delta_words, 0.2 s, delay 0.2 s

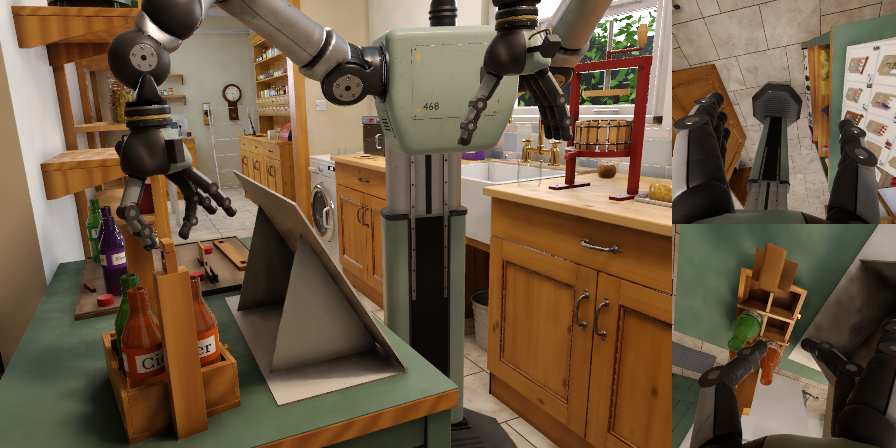R -248 163 681, 2 100 1, 59 -2 81, 39, tips 0 -29 145, 23 102 129, 0 28 146, -23 102 129. L 269 52 771, 0 100 0, -99 0 -13, 126, tips 0 76 145, 23 -74 147, 0 -74 147, -23 -74 147. Base. Camera 1227, -1 23 97, 100 5 0

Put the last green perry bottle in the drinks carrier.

R left 16 up 71 away 25 cw 15 open 2t500499500i500500500m500501500r500500500 L right 1 away 1 B500500500
